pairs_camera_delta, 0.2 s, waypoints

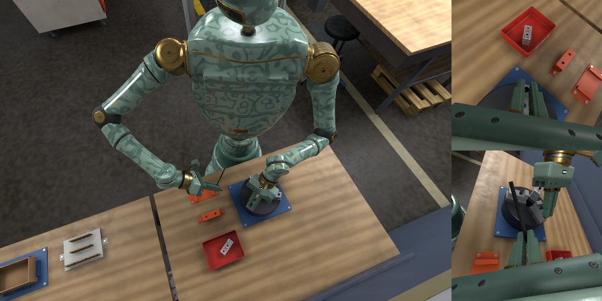R -36 147 903, 85 27 46, 35 37 -86, 4. L 104 217 914, -38 78 50, -78 -56 29, 9. Base. Camera 1029, -1 -45 -89

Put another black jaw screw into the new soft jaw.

R: position x=+10 y=-6 z=-1 rotation rx=-7.5 ry=-3.7 rz=-6.4 grip=-4 | L: position x=-1 y=-1 z=+0 rotation rx=+0.1 ry=+0.0 rz=+0.0 grip=+15 | base forward=+0 left=+0 turn_left=+0.0
